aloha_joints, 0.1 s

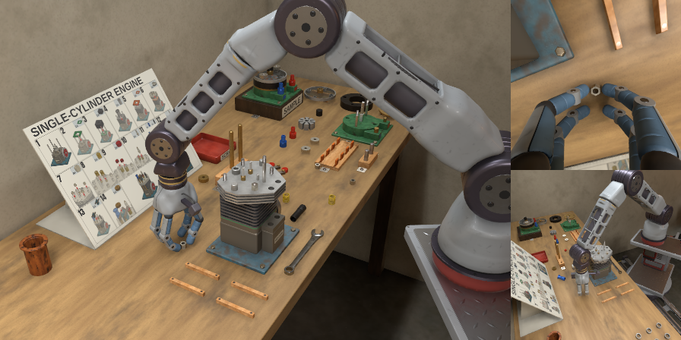R joints 17 49 91 0 40 -56, 876 -185 15, 0 0 -100, 78 62 0, 18, tips 18 -17 146, 18 17 146, -18 18 146, -18 -18 146. Torso joints 399. Base. Camera 752 757 761, -4 -85 -52, -100 5 0
[0.305, 0.852, 1.587, 0.006, 0.706, -0.981, 0.14, 0.018, -0.017, 0.146, 0.018, 0.017, 0.146, -0.018, 0.018, 0.146, -0.018, -0.018, 0.146, 0.399, 0.000, 0.000, 0.000]

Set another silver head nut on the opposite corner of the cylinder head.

[0.305, 0.853, 1.586, 0.006, 0.706, -0.981, 0.07, 0.018, -0.013, 0.146, 0.018, 0.013, 0.147, -0.018, 0.014, 0.146, -0.018, -0.014, 0.146, 0.399, 0.000, 0.000, 0.000]
